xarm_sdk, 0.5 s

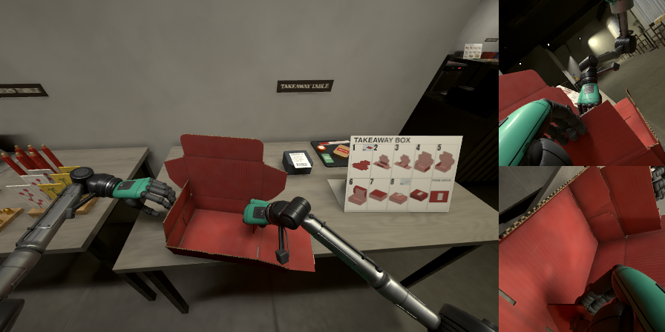R 466 -64 834, 43 -14 -89, 29 96 -1, 0, tips 16 41 124, 21 54 125, 4 51 125, -13 48 121, -27 48 109. L 473 226 924, -8 -58 -81, 11 80 -59, 54, tips 15 -12 124, 21 -81 125, 4 -81 125, -13 -81 122, -28 -83 110. Base. Head -5 35. Camera 118 -7 1367, 77 -7 -63, -9 -100 1
right.set_servo_cartesian([466.2, -64.5, 833.7, -179.5, 26.9, 163.4])
right.set_gripper_position(0)
right.move_thumb(15.7, 41.1, 123.9)
right.move_index(21.4, 53.5, 125.5)
right.move_middle(4.4, 51.3, 124.7)
right.move_ring(-12.8, 48.4, 120.7)
right.move_little(-27.2, 48.0, 108.8)
left.set_servo_cartesian([472.6, 225.7, 923.6, -143.9, -0.1, 172.4])
left.set_gripper_position(475)
left.move_thumb(15.1, -12.5, 124.3)
left.move_index(21.1, -80.8, 125.1)
left.move_middle(4.0, -81.3, 125.4)
left.move_ring(-13.0, -81.3, 122.0)
left.move_little(-28.0, -83.4, 109.6)
base.move(0.0, 0.0, 0.0)
head.move(-4.9, 35.1)

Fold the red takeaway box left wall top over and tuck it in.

right.set_servo_cartesian([464.9, -64.4, 823.7, -179.9, 29.5, 163.6])
right.move_thumb(17.6, 78.3, 102.8)
right.move_index(18.4, 27.7, 111.5)
right.move_middle(4.9, 42.0, 119.8)
right.move_ring(-11.4, 42.5, 117.6)
right.move_little(-27.0, 48.4, 108.7)
left.set_servo_cartesian([472.7, 225.8, 923.5, -143.9, -0.1, 172.4])
left.set_gripper_position(482)
left.move_thumb(15.1, -11.9, 124.3)
left.move_index(21.1, -81.5, 125.1)
left.move_middle(4.0, -81.5, 125.4)
left.move_ring(-12.5, -81.9, 122.0)
left.move_little(-27.9, -83.9, 109.6)
